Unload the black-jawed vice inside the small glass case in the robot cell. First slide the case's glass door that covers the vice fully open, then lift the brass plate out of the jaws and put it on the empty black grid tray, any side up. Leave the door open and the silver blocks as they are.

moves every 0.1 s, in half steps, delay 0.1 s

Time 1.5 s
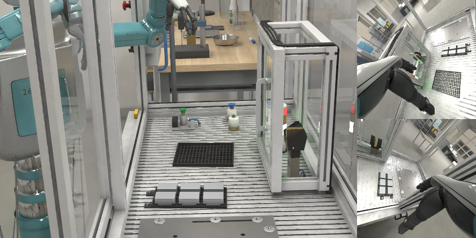C520 R436606648500600500569500427096t515488623i521606624m504606625e374572610 L499597741500600500431500572096t515512623i521394624m504394625e472609795

hold
R500506500 L500506500
R502522498e497508496 L502520498e502520498
R504540497e499520494 L504538497e502536498
R502550498e503530493 L504550497e500546500
R500548500e505534493 L500550500e500546500
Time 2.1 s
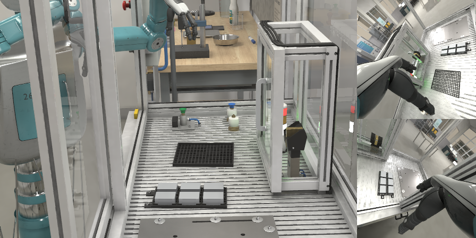C520 R437612647500600500569500427096t515488623i521606624m504606625e374574609 L499603741500600500431500572096t515512623i521394624m504394625e472614795

R498540502e507534493 L496542503e502542500
R498528502e506526497 L498528502e504530497
L498512502
R498500502
hold
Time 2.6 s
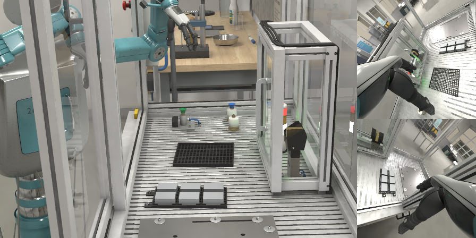C520 R437619648500600500569500427096t515488623i521606624m504606625e376582608 L499611741500600500431500572096t515512623i521394624m504394625e472623794

hold
hold
hold
L502500498
L505502495500500498500
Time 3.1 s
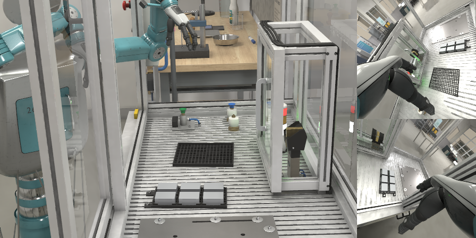C520 R436619648500600500569500427096t515488623i521606624m504606625e375581608 L499611741500600500431500572096t515512623i521394624m504394625e472623794

L512506490501500496500
L518510485503500493500
L523512480503502491500e507502491
L530514475502502489500e509510490
L535516470504504485500e509508490
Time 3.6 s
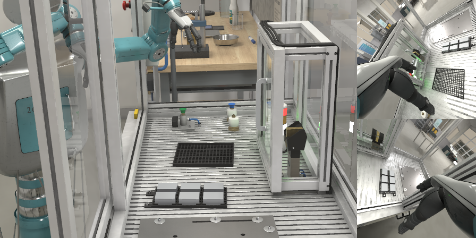C520 R436619648500600500569500427096t515488623i521606624m504606625e375581608 L504613736507600502432503573096t515512623i521394624m504394625e473624793

L539520465505504483500e508504488
L540520461507504481500e511506484
L540524459509506478500e511506484
L543526454510510476500e510510488
L545524452510512474500e511508484
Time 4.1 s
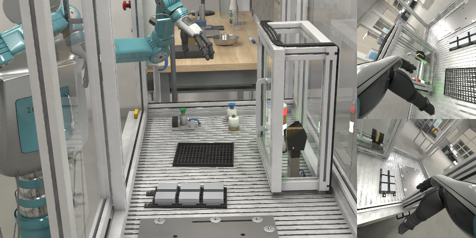C520 R436619648500600500569500427096t515488623i521606624m504606625e375581608 L515618727522597508436508577096t515512623i521394624m504394625e476625790

L542522450511512470500e511508484
L538522447513514467500e511508484
L533522444515518467500e511510484
L531520444514520465500e511510482
L527518443514522465500e511510482
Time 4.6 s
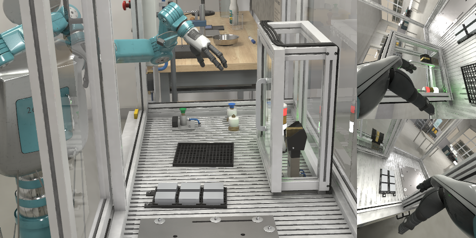C520 R436619648500600500569500427096t515488623i521606624m504606625e376581608 L526624714550586515451514586096t515512623i521394624m504394625e479625786

L521518442516522465500e511508482
L514516441516524465500e510506484
L506514442514524465500e508504487
L501512445515524467500e508500487
L497512448515524469500e508498487
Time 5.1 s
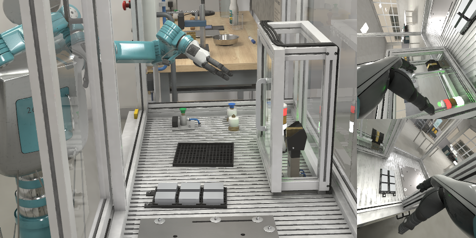C520 R436619648500600500569500427096t515488623i521606624m504606625e376581608 L531627697579560512476512596096t515512623i521394624m504394625e482626781

L496510452513524471500e506498489
L493510459512522476500e505496493
L490508463510520478500e503494495
L489508469509516480500e503496495
L490508475508514485500e502498498
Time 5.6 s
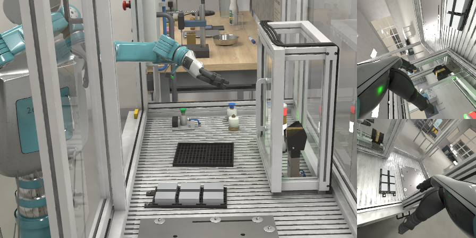C520 R436619648500600500569500427096t515488623i521606624m504606625e376581608 L530629686591542502495504600096t515512623i521394624m504394625e483626779

L493506481506512489500e502498498
L496502487505508491500e502498498
L497502492e502498498
Le500498500
hold
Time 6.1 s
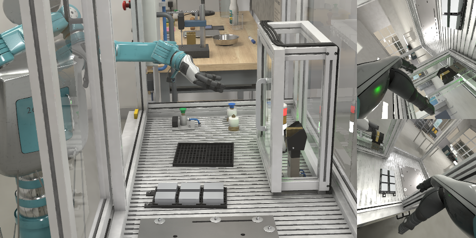C520 R436619648500600500569500427096t515488623i521606624m504606625e376581608 L529630682594534497503500600096t515512623i521394624m504394625e484626778

hold
hold
Lm500503500
Li498500500m500520498
Li496500500m500547483
Li495500500m502556459
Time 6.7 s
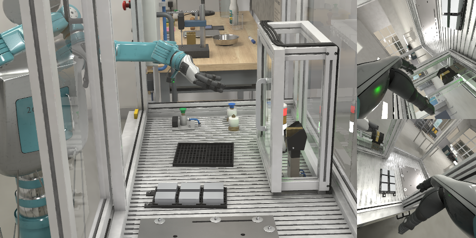C520 R436619648500600500569500427096t515488623i521606624m504606625e375581608 L529630682594534497503500600096t515512623i520394624m504407624e484626778

Lm502539454
Li498500500m502516467
hold
hold
L506504499t500499500i499501500
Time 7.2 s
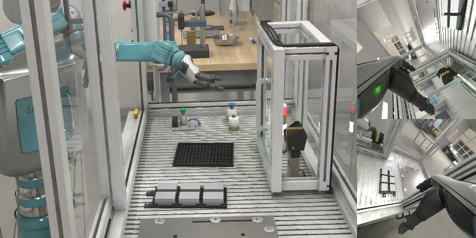C520 R436619648500600500569500427096t515488623i521606624m504606625e375581608 L529630682594534497503500600072t515512623i516395624m506457575e484626778

L516512497t500494501i499507501m500500499
L528522495t500489501i500511501
L538530496t500485501i500514501
L546534494t500487500i500513500
L550538494502502500500t500488500i500513500
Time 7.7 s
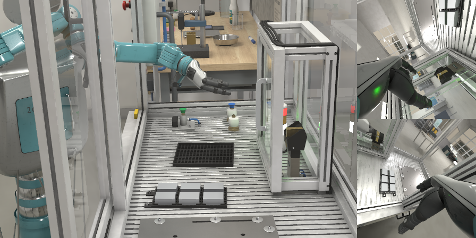C520 R436619648500600500569500427096t515488623i521606624m504606625e375581608 L535635681594534498503500600052t515499624i515409625m506457574e484627777

L552536493t500487500i500512500
L550532496t500486500i500513500
L548526498t500489500i500512500
L548522498t500491500i500511500
L544516499t500492500i500505500
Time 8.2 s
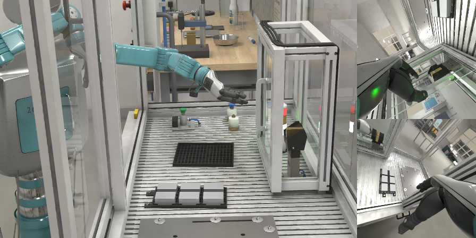C520 R436619648500600500569500427096t515488623i521606624m504606625e375581608 L550644680594534497503499600022t515480624i515429625m506457574e485632773

L538512498t500499500i500501500
L530506499t500492498i501510498m500500499
L522502500t500499500i500502500m500499500
L514500500t500494499i500506499
L508500499t501482495i502516495m500500498
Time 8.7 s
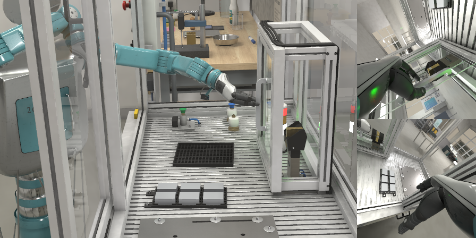C520 R436619648500600500569500427096t515488623i521606624m504606625e375581608 L557646680594534497503499600013t515473624i516436625m506456574e485633771

L504500499t500499500i500501500m500500501
Lt500504502i499493502
Lt499510503i498488503
Lt500505501i499494501
Lt500497500i500503500
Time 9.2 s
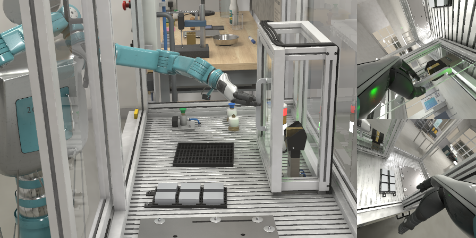C520 R436619648500600500569500427096t515488623i521606624m504606625e375581608 L558646680594534497504499600014t515473625i515433626m506456575e486633770

Lt500492500i500506500
Lt500493500
Lt500495500i501506500
Lt500495500i501506500
Lt500495500i501506500
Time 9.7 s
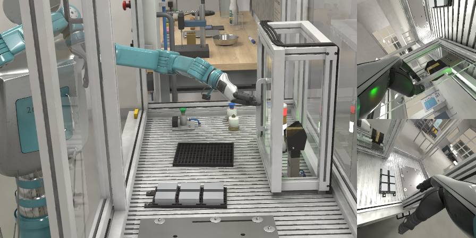C520 R436619648500600500569500427096t515488623i521606624m504606625e375581608 L558646680594534497503499600003t515466625i516441626m506456575e486633770

Lt500500499i501506500
Lt501495498i501506498m500500499
Lt501488496i502512495m500500497
Lt502480493i503518491
L500500502t502480492i503519491m500500497
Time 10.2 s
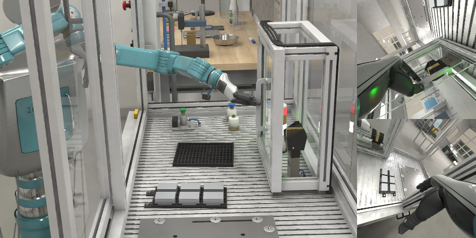C520 R436619648500600500569500427096t515488623i521606624m504606625e375581608 L558646680594534497503499600000t515464624i516444626m506456573e486633770

L500500510m500500497
L499500520t502481493m500500497
L500500538i504520492m500500497
L501500553m500500497
L503500564
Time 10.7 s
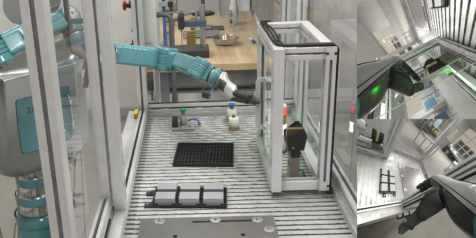C520 R436619648500600500569500427096t515488623i521606624m504606625e375581608 L558645687594534497504499600000t516461624i518443626m506456568e484629777

L501502569t501484494i502521491m500500497
R500500500 L502502571
L504500570m500500497
L503498566
L502498560
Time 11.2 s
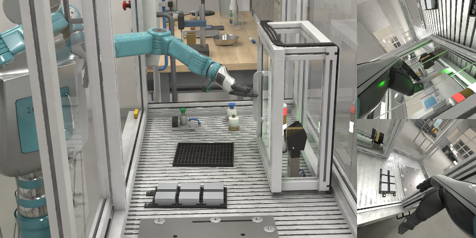C520 R436619648500600500569500427096t515488623i521606624m504606625e375581608 L559646703594534497504499600000t515462624i516443626m506456564e479617788

L502498546m500499498
L501498530
L502500514
L501500506
hold
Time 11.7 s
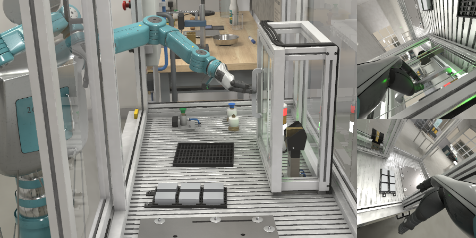C520 R436619648500600500569500427096t515488623i521606624m504606625e375581608 L559646711594534497504499600000t516462624i516443626m506455562e475607792

hold
hold
L501500506
L502500510
L500498512
L500498514
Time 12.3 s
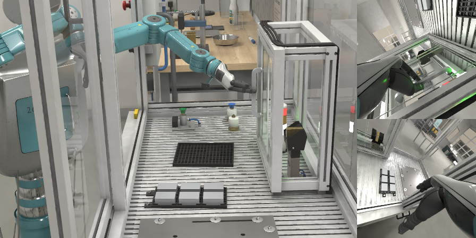C520 R436619648500600500569500427096t515488623i521606624m504606625e375581608 L559646713594534497504499600000t516462624i516443626m506455562e474606793

L502500512
L502500512
L500500514
L500500514
L500500502500500500500
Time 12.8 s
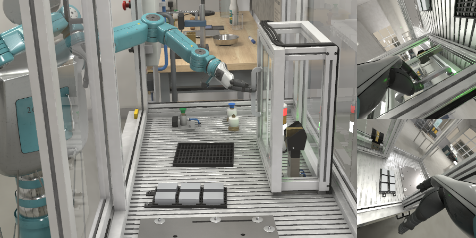C520 R436619647500600500569500427096t515488623i521606624m504606625e375581608 L559646715594534496504499600000t516460624i516442626m506455562e473605794

hold
hold
hold
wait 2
L500498500500498500500t501487495i503520492
L498498500t500494498i501509497
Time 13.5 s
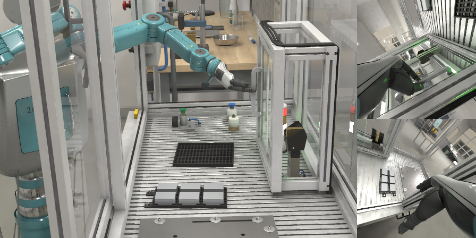C520 R436619648500600500569500427096t515488623i521606624m504606625e375581608 L559646715594535496504500600000t516461624i516442626m506455562e473605794

L490498502t500500499i500499500
L480498499t500501500
L466500493t500502500i500499500
L458502481t500505501i500497500m500500502
L466504455501498504500t500510501i500492500
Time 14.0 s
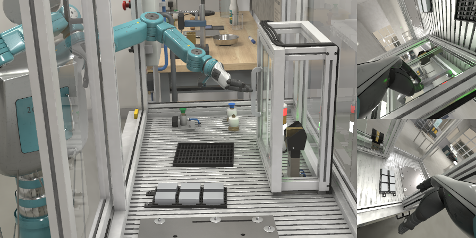C520 R436619648500600500569500427096t515488623i521606624m504606625e375581608 L555645714594534497503500600000t515462623i516441626m506455562e472603795

L476504431499496506500t500513501i500489500m500501507
L487508413499496508500t500511500m500501508
L496508403500496510500m500501507
L499508399500496510500m500500502
L498506395499496508500t500501500m500500502e538600402
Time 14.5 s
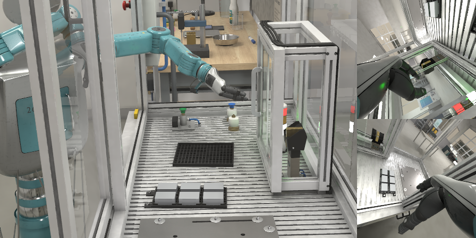C520 R436619648500600500569500427096t515488623i521606624m504606625e375581608 L550647693591541500499500600018t515476624i516429626m507456571e482626782

L496504393499496508500m500500502e533574393
L498504395499496508500
L504506402501498508500i499500499m500500502
L512506413501498506500
L527506433499498504500
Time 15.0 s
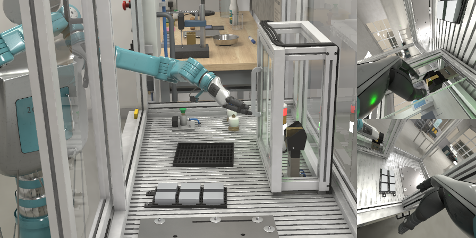C520 R436619648500600500569500427096t515488623i521606624m504606625e375581608 L550649669588548503496500600019t515477624i516429626m507456573e487639758

L543508452
L554508469
L553508479500500500500
L542504487
L529502493
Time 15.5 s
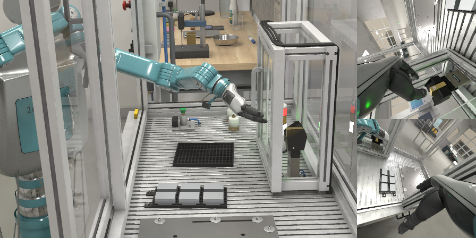C520 R436619648500600500569500427096t515488623i521606624m504606625e375581608 L560651656587550505495499600019t515477624i515429625m507456574e489640741

L514502498
hold
hold
L506504501
L516510501
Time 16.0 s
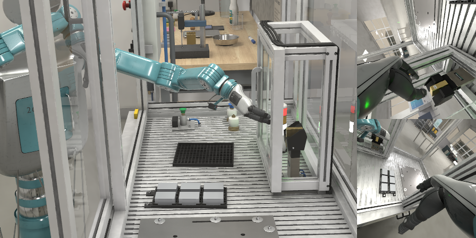C520 R436619648500600500569500427096t515488623i521606624m504606625e375581608 L564652655587550505495500600019t515477624i515429625m507456574e489639738

L527516502
L537522502
L541524503
L541524503
L535520502
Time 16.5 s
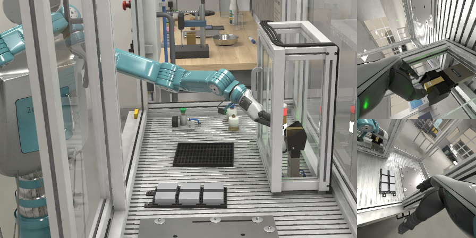C520 R436619648500600500569500427096t515488623i521606624m504606625e375581608 L573656655587550505495499600019t515477624i515429625m507456574e489639735

L529518501
L522514500
L518510501
L512508502
L508504501
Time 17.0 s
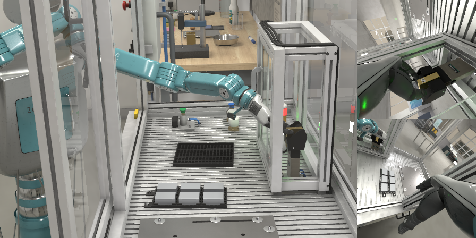C520 R436619648500600500569500427096t515488623i521606624m504606625e375581608 L580660655587550504495500600019t515477624i515429625m507456574e489637729

L504502499
hold
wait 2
Lt500496500i500504500
hold
Lt500496500i500504500
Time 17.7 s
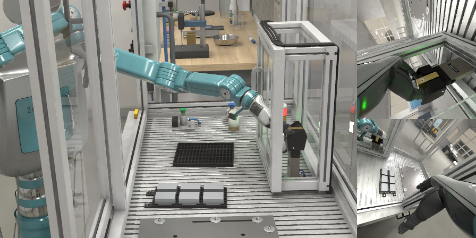C520 R436619648500600500569500427096t515488623i521606624m504606625e375581608 L580661655587550504495500600018t515476624i515430625m507456574e489636728

Lt500496500i500504500
Li500504500
Lt499496500i500504500
Lt500497500i501504500
Lt500496500i501504500
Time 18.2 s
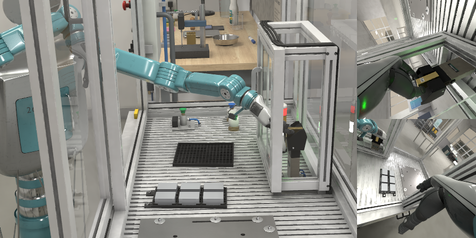C520 R436619648500600500569500427096t515488623i521606624m504606625e375581608 L580661655587550504495500600008t515469624i515437625m507456574e489636728

Lt500496500i500504500
Lt500496500
L500498500t501494498i501507498m500500499
L500496500t502480492i504520491m500500497
L500490500t504468484i507532483
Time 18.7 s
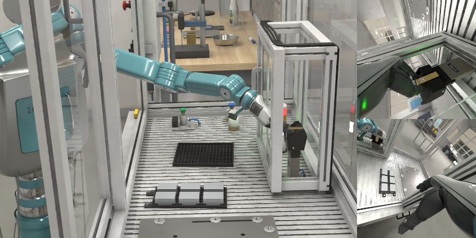C520 R436619648500600500569500427096t515488623i521606624m504606625e375581608 L580661655587550504495500600004t515467624i516440625m507456574e489636728

L498482500t504465482i507533481m500500497
L496472501i506533482m500500497
L492464499t503466483m500500497
L489460498m500500497
L488460500i507534481m500500497
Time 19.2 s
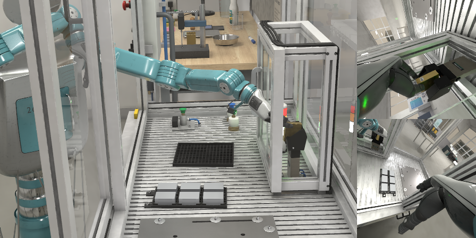C520 R436619648500600500569500427096t515488623i521606624m504606625e375581608 L579655655587550504495499600002t516465624i516441625m507456569e489635729

L490466502
L492476501m500500497
L496486499
L498494498m500500497
hold
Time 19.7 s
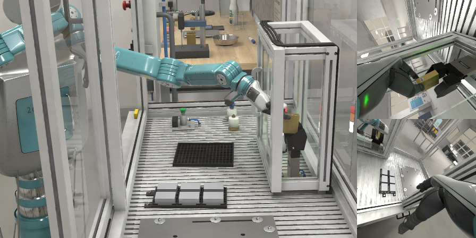C520 R436619648500600500569500427096t515488623i521606624m504606625e375581608 L577649656587550505495500600002t516465624i516441625m507456565e490633731

hold
L486498500
L470498501
L448498503
L429496502
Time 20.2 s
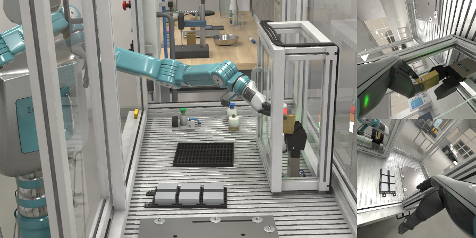C520 R436619648500600500569500427096t515488623i521606624m504606625e375581608 L573649656587550504495500600002t516465624i516441625m507456563e490635733

L417498502
L414498504
L415506514500502500500
L420512530498504500500
L429524550498508500500
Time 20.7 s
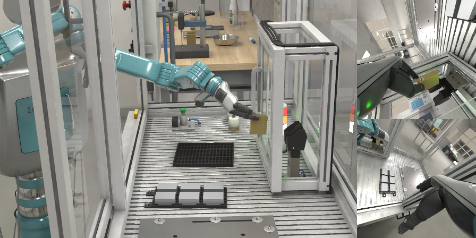C520 R436619648500600500569500427096t515488623i521606624m504606625e375581608 L551650658587550503496500600002t516465624i516441625m507456563e488641745

L437532570498512500500e484490610
L443538583498514500500
L444542589498516500500
L444544589498516500500
L446542588498516500500
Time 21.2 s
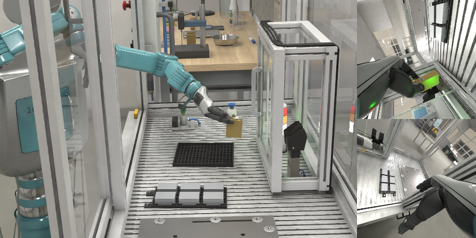C520 R436619648500600500569500427096t515488623i521606624m504606625e375581608 L535660677586549491509503600002t516465624i516441625m507456563e483637773

L449538584500514500500
L450538577500514500500
Re500500500 L450540573498514500500e482386527
L450542575500516500500
L458542566498512500500t502467483m500499499
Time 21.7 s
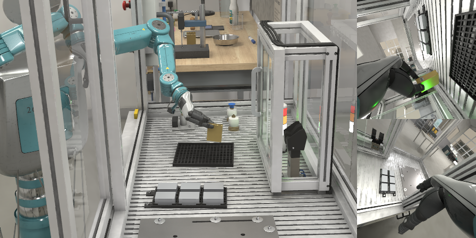C520 R436619648500600500569500427096t515488623i521606624m504606625e375581608 L520671697584549478522504597002t516465624i516441625m507456563e476610791

L470548550498508502500
L485548529500504500500
L494546511
L498538502
L500526500
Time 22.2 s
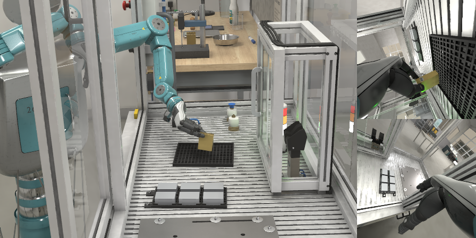C520 R436619648500600500569500427096t515488623i521606624m504606625e375581608 L515683706583549473528505596002t516465623i516441625m507455562e475607793

L500514502
hold
L500500500
hold
hold
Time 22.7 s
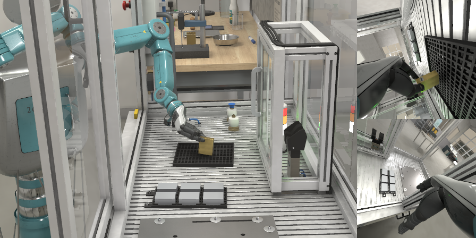C520 R436619648500600500569500427096t515488623i521606624m504606625e375581608 L515686706583549474528505596002t516465623i516441625m507455562e475611792

L500500500
L498504500
L498508500
L500508500
L500508500
L498510500
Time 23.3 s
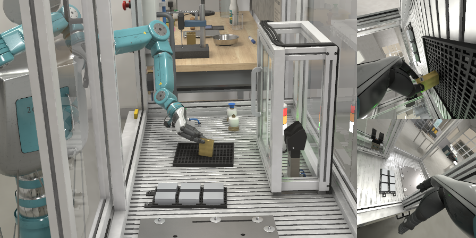C520 R436619648500600500569500427096t515488623i521606624m504606625e375581608 L515688706583549474528505596002t516465623i516441625m507455562e475612792

L498510500
L500510500
L500512502
L500498502
hold
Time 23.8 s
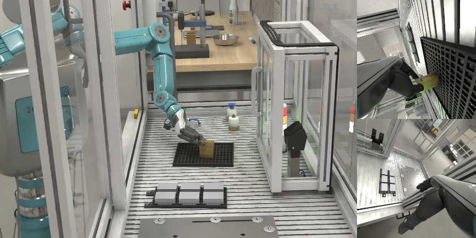C520 R436619648500600500569500427096t515488623i521606624m504606625e375581608 L515690706583549473528505596002t514464623i516440625m507455562e476614792

hold
hold
hold
hold
L502498500t501482494i503519493
Lt500499500i500501500
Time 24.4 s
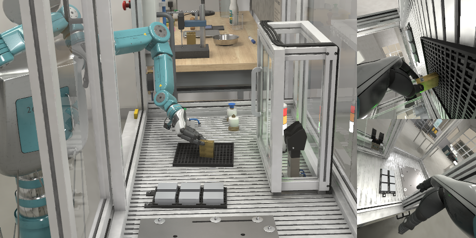C520 R436619648500600500569500427096t515488623i521606624m504606625e375581608 L515689706583549474528505596002t514465623i516440625m507455562e476613792

Lt500501500i500499500
L500498500t500501500i500499500
Lt500501499i500499499
L500498500t500502499i500498499
L498494500t500510500i500491500m500501504
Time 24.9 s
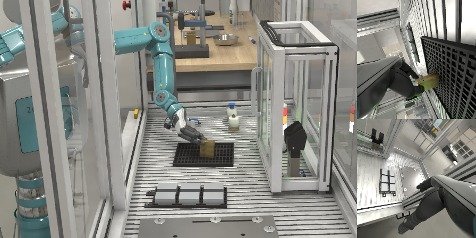C520 R436619648500600500569500427096t515488623i521606624m504606625e375581608 L515689706583549474528505596007t514468623i515437625m507455562e475613792

L494490503t501515500i500485500
L490482504t501518501i500482501m499501508
L489474504t501515500i500486500m499501507
L485458505i500493500m500500506
L481442505t500504500m500500504
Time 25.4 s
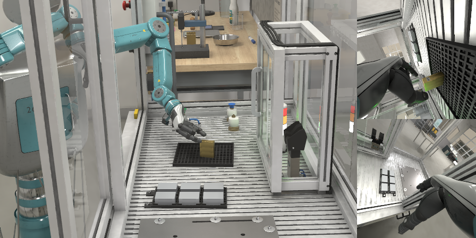C520 R436619648500600500569500427096t515488623i521606624m504606625e375581608 L513684707583549474528505596035t515487624i515418625m506457571e475609793

L479432506
L481432505
L487446504
L490464504
L496484501
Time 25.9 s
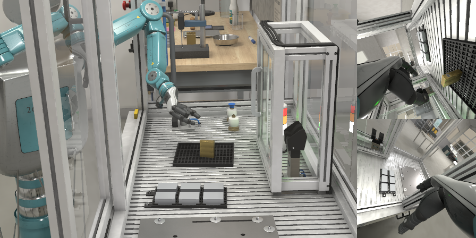C520 R436619648500600500569500427096t515488623i521606624m504606625e375581608 L508668708583549474528505596038t515490624i515417625m506457574e470593794

hold
L500500500
hold
hold
hold
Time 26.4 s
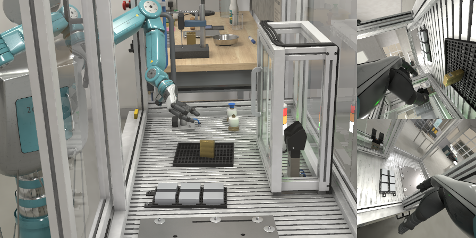C520 R436619648500600500569500427096t515488623i521606624m504606625e375581608 L508667708583549474528505596038t515490624i515417625m506457574e469590794

hold
hold
hold
